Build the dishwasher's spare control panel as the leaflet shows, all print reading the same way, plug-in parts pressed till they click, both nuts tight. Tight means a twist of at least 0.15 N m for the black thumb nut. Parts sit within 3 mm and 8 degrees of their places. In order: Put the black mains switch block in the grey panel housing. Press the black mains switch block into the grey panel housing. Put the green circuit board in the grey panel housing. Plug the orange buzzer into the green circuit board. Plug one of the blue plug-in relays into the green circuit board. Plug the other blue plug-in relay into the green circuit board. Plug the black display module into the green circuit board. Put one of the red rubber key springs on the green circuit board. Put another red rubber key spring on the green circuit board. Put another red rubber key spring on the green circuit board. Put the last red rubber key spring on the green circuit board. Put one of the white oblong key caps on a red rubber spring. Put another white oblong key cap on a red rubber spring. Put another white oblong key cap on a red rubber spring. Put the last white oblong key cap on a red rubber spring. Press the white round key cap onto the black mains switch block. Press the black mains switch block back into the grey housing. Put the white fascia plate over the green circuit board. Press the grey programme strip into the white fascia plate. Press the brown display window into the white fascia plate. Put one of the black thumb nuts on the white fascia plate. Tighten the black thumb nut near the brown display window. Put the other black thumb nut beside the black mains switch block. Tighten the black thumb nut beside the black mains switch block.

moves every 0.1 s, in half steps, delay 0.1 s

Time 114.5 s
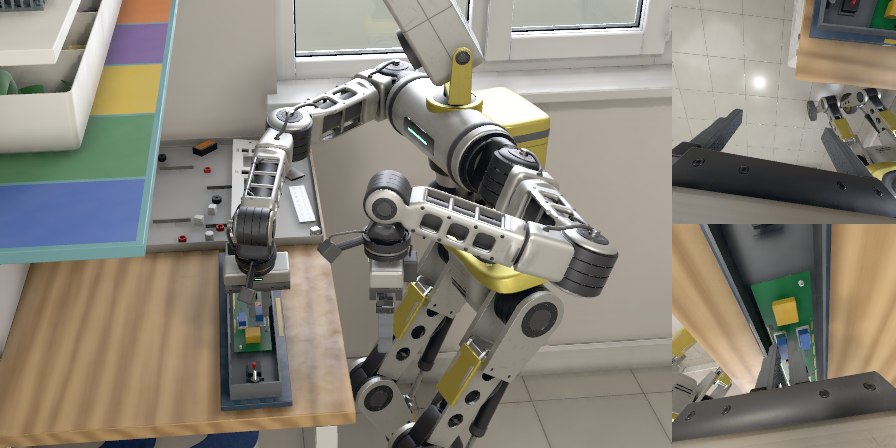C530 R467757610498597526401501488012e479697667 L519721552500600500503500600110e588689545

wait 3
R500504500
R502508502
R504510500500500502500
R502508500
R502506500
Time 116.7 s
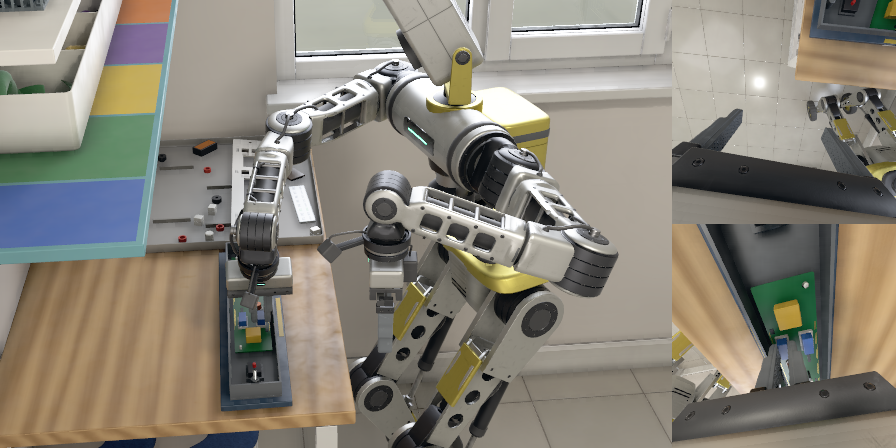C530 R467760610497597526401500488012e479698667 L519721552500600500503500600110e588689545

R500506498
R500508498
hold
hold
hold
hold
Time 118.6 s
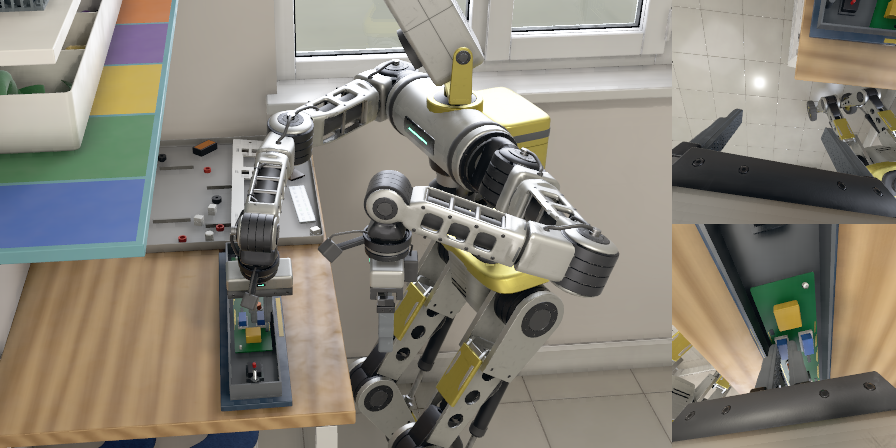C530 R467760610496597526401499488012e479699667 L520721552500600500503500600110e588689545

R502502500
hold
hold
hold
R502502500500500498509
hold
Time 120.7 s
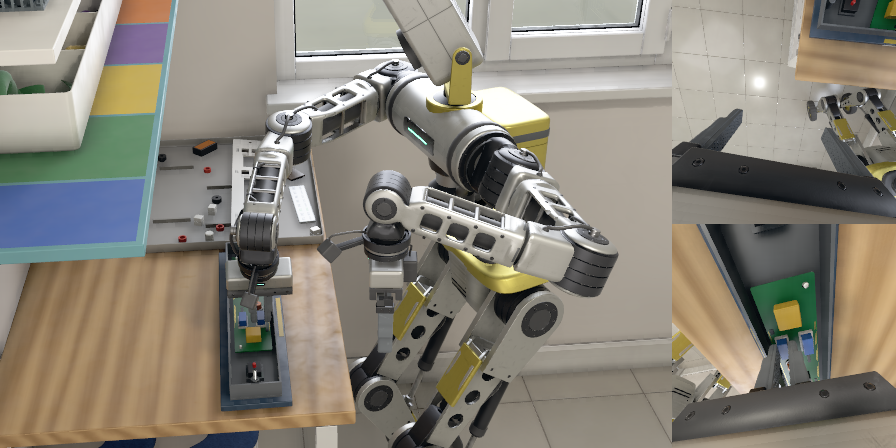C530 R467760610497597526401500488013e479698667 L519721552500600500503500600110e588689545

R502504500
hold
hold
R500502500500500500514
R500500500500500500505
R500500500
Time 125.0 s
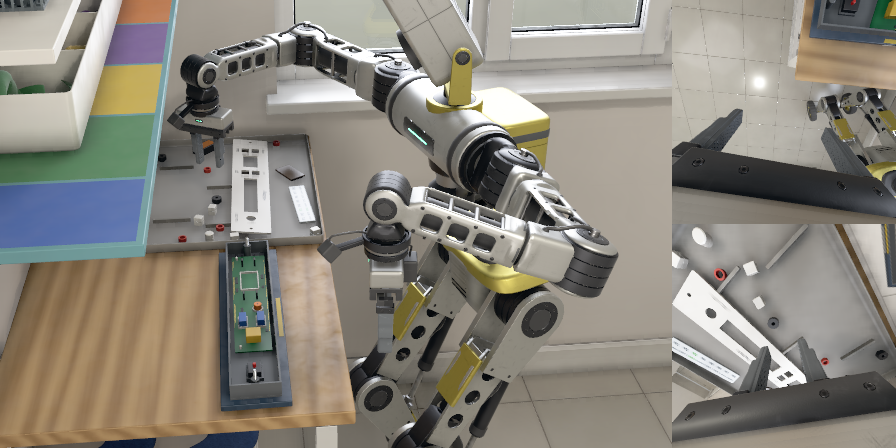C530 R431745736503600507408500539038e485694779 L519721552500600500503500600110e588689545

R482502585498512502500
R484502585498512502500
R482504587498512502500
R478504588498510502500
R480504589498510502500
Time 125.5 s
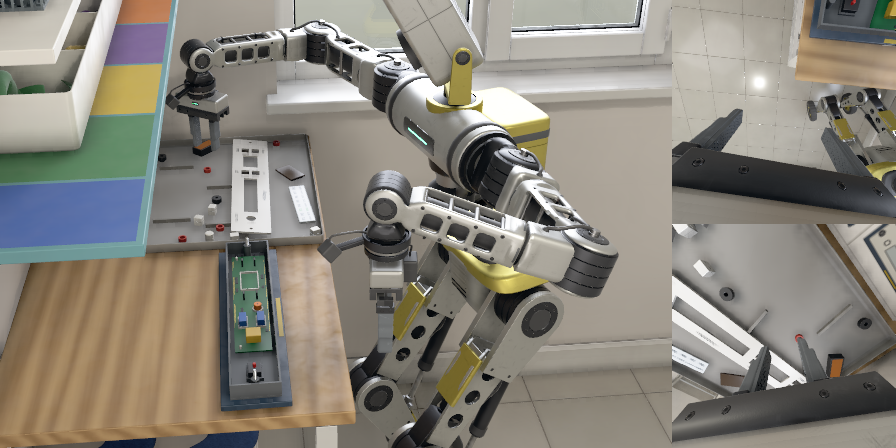C530 R426747762502600503413500549038e493695785 L519721552500600500503500600110e588689545

R482504587496512502500
R482504589498512504500
R480508591498510504500
R484524585500510502500
R488542571500508500500
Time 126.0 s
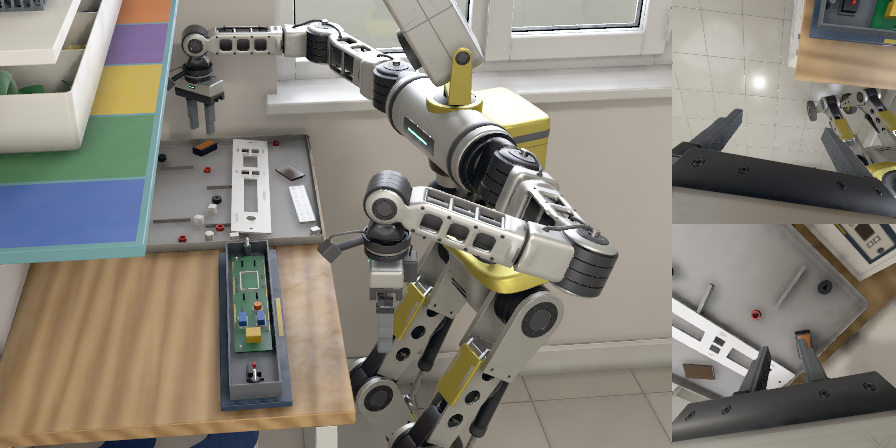C530 R421748784500600500418500557038e494695785 L519721552500600500503500600110e588689545

R492548539
R497544512502502500500
R500526500
hold
hold
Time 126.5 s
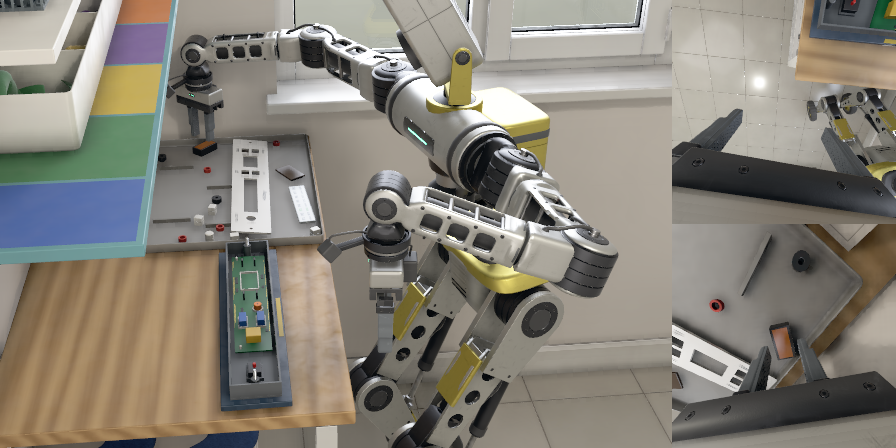C530 R420758794500600500420500560038e491697784 L519721552500600500503500600110e588689545

hold
hold
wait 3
R500514500
R502528500500502500503
R504534500
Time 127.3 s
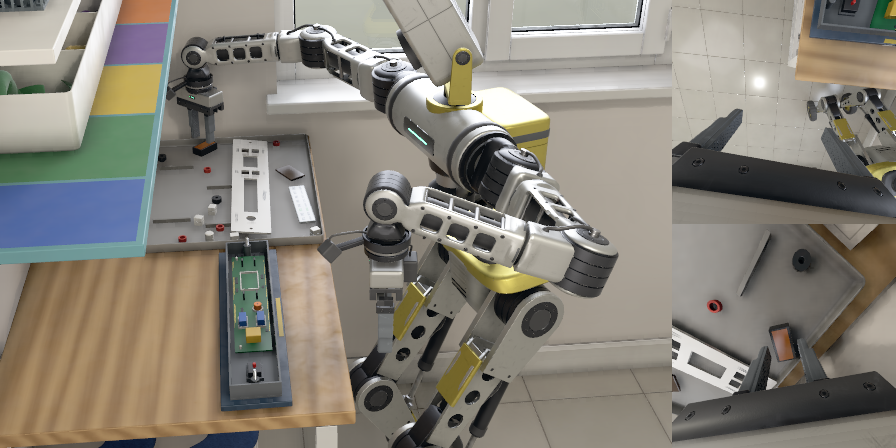C530 R420760794500600500420500561039e491697783 L519721552500600500503500600110e588689545

R504530500498500500496
R502518500
hold
hold
R500498500500500500463
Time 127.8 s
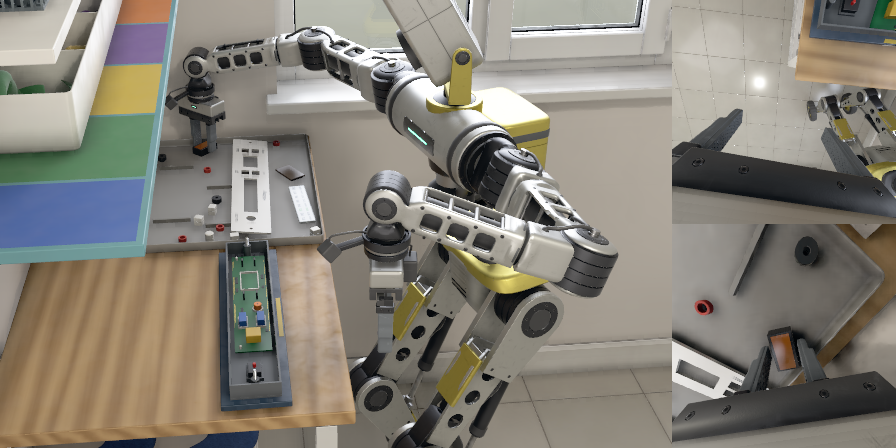C530 R421765794500600500421501561037e491698783 L519721552500600500503500600110e588689545

hold
hold
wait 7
R502482500
R502460496
R503440486502498500500
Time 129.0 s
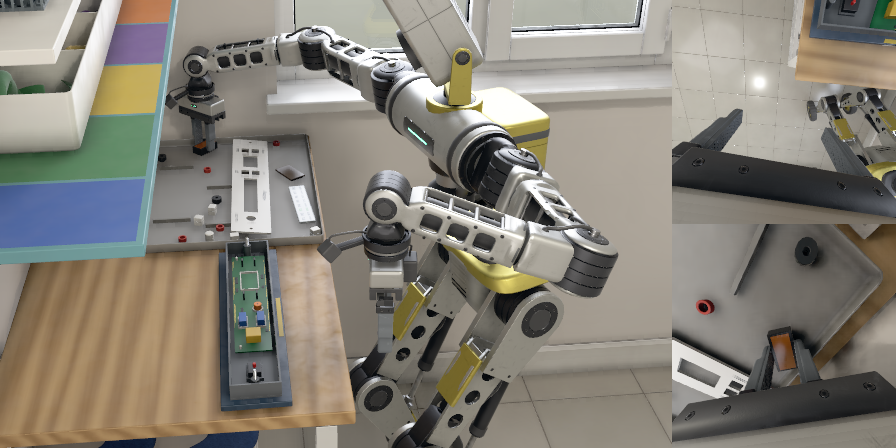C530 R421764794500600500421501561029e491698784 L519721552500600500503500600110e588689545

R506432474502494500500
R512434457500490500500
R516442439500488500500
R519464427500488500500
R521486422498488498500
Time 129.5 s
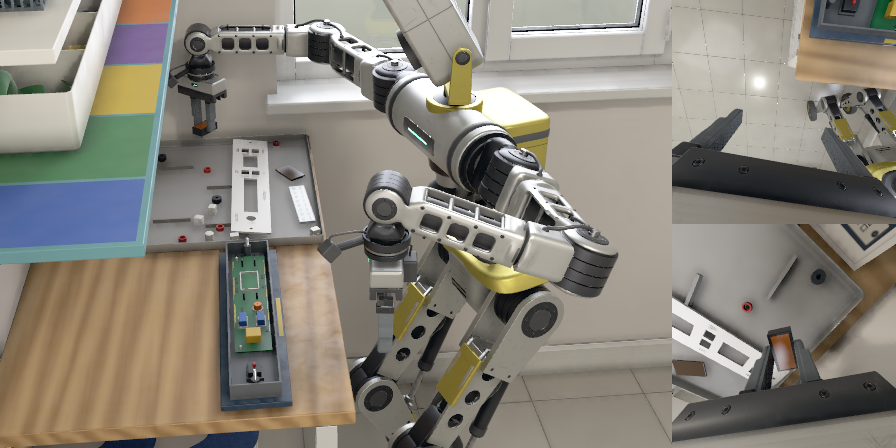C530 R423747784500600501417499556029e495695786 L519721552500600500503500600110e588689545

R524498416498488498500
R524502412500486500500
R524502412500486500500
R522500414498488500500
R520498411498488498500
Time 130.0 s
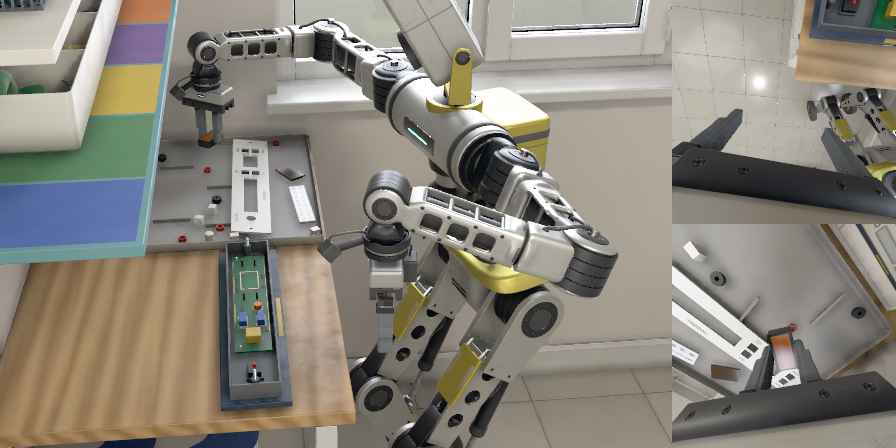C530 R429745762500600501411499545029e497695787 L519721552500600500503500600110e588689545

R522498410498486498500
R522498410500486500500
R522498414500488500500
R524498412498488500500e468496479
R524500410498488500500e464494475 Le502494502
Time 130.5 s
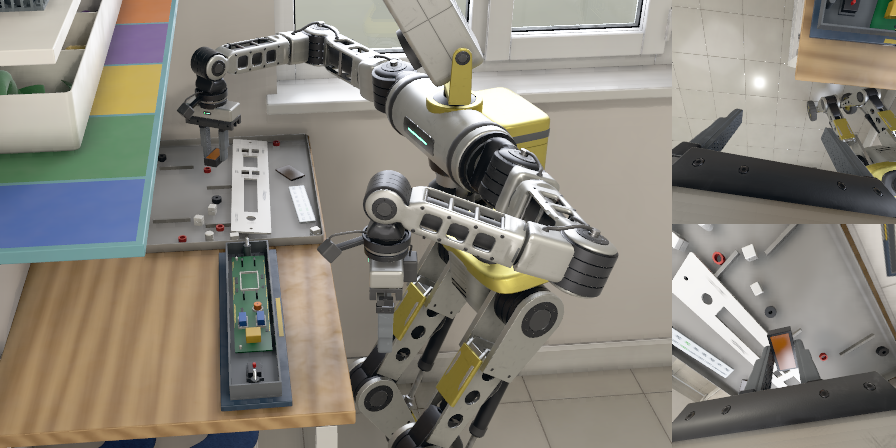C530 R435745737500600501406500534029e490696783 L519721552500600500503500600110e588689545

R524500412500488500500
R522498414500486500500
R524498416500486500500
R524500416500488500500
R522500412498488498500
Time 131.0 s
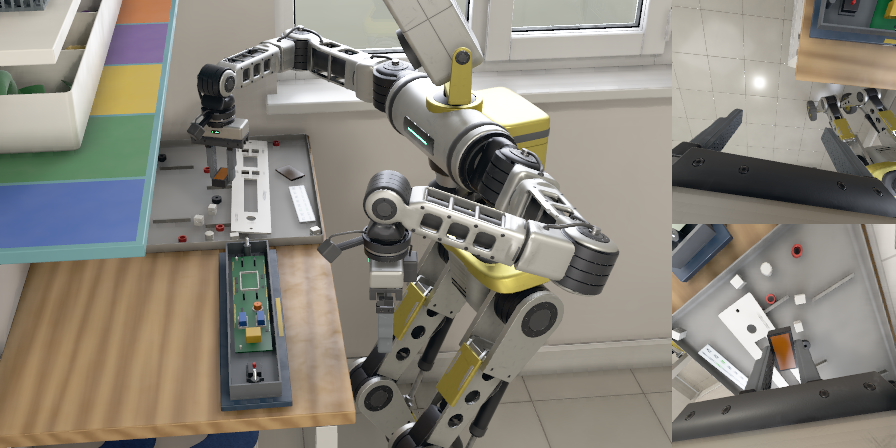C530 R441744713500600501403500522029e479696774 L519721552500600500503500600110e588688545

R518500409498486498500e451496443
R520502409500486500500e453492438 Le498506500
R522502412500488500500
R526500412498488500500
R526498412498488500500
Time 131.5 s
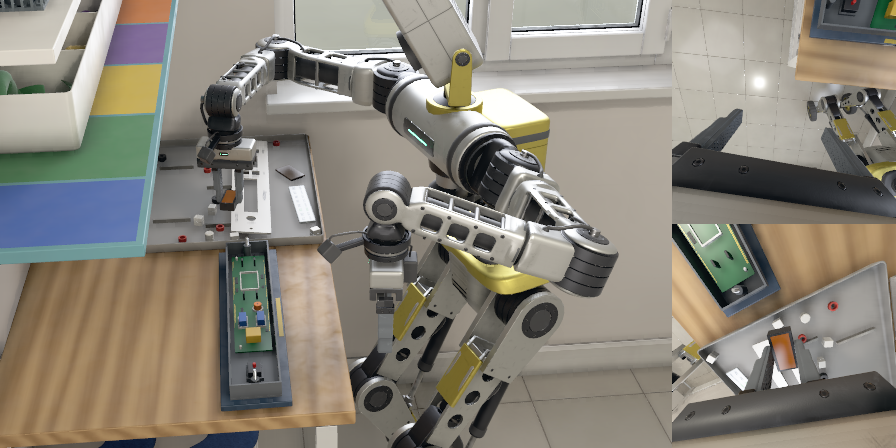C530 R447745689500600501401500510029e466695758 L520722552501600500503500600110e588689545

R524502414500488500500
R522504416500488500500
R520502417498486500500
R520500417498486500500
R520504413500488500500e488496417
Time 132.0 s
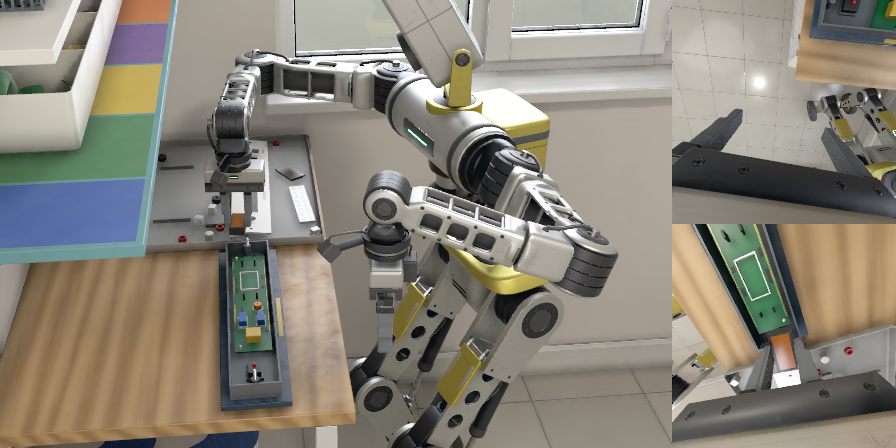C530 R453745666501600501400501498029e458696737 L519721552500600500503500600110e588689545

R522514414500488502500e492498415
R521530422498490502500
R518544437498492500500
R509548467
R503544490
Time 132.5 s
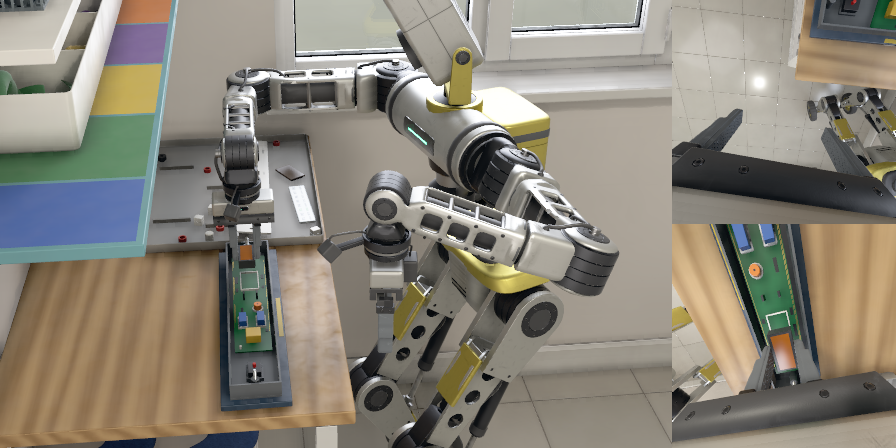C530 R459752643500600500401501488029e457699715 L519721552501600500503500600110e588688545

R500526502
hold
hold
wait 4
R500502500
R502506500
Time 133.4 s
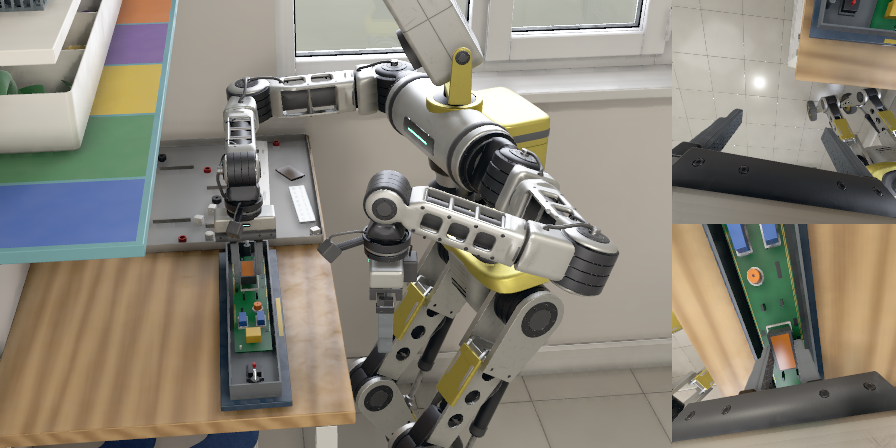C530 R459757643500600500401500488029e457701715 L519721552500600500503500600110e588688545

R502508500
R500508498
hold
hold
hold
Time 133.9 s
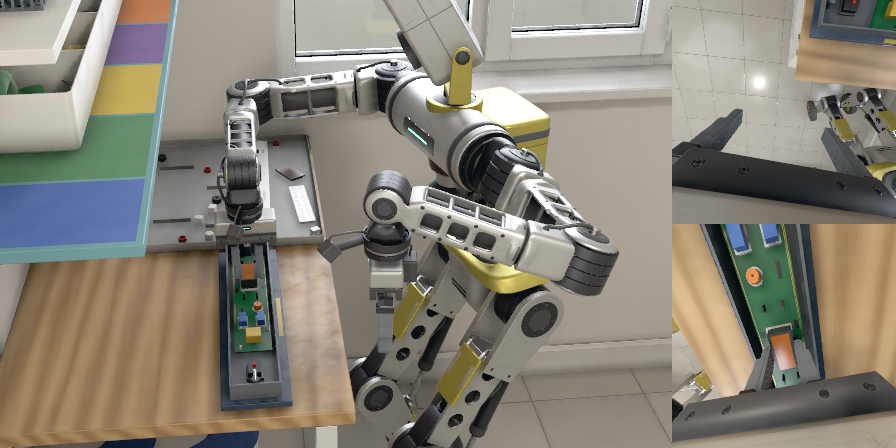C530 R459759643500600500401500488029e457702715 L519721552500600500503500600110e588688545

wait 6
R500502500
hold
R502504500
R502504500
R500504500
R500506500502500500500
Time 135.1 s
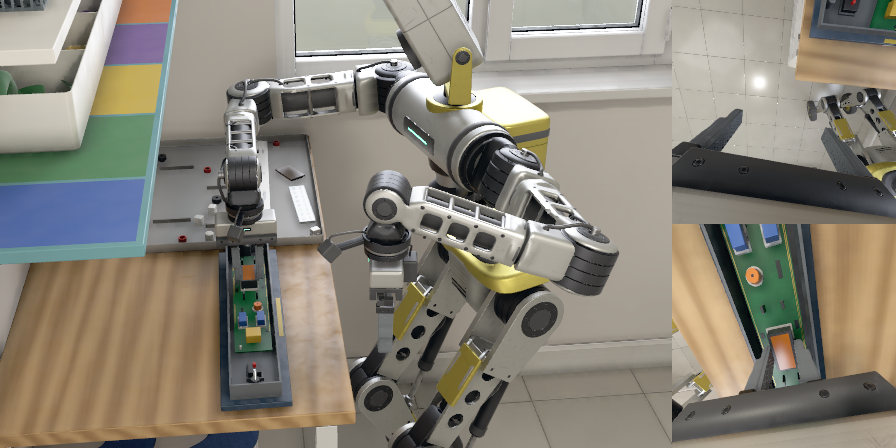C530 R459759643500600500401500488029e457702715 L519721552500600500503500600110e588688545

R500508500
R500510500
hold
hold
hold
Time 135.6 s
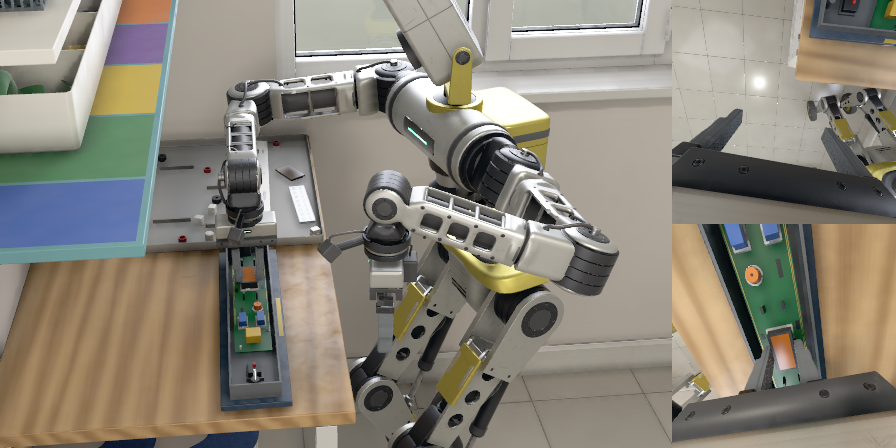C530 R459760643500600500401500488029e457702715 L520721552500600500503500600110e588688545

hold
hold
R500506500
R500510500
R500514502
R500518502
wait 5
R500514502
R500508502
R500504502
R500500502
R500498502
hold
